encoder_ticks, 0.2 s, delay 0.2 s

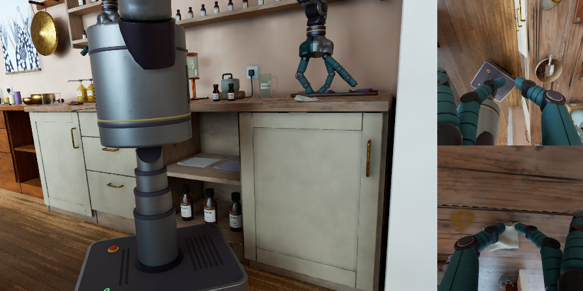R joints -29 71 -23 70 4 48 58, 788 76 952, 0 0 -100, 76 -65 0, 24, tips 0 -28 232, 37 159 211, 0 25 235, -37 164 206. L joints -6 15 -129 133 34 44 74, -119 602 1176, 0 1 -100, 79 61 0, 22, tips 0 27 232, 37 -160 210, 0 -24 234, -37 -164 207. Torso joints 241. Camera -14 -1203 992, 24 95 -20, 97 -25 -5
1713,2857,1787,2842,2090,2589,2712,24,0,-28,232,37,159,211,0,25,235,-37,164,206,1976,2223,576,3557,2430,2547,2884,22,0,27,232,37,-160,210,0,-24,234,-37,-164,207,241

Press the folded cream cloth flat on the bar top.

1710,2823,1799,2895,2073,2574,2663,54,0,-44,232,37,165,205,0,42,235,-37,164,207,1976,2223,576,3557,2430,2547,2884,22,0,26,232,37,-165,205,0,-23,234,-37,-163,207,241
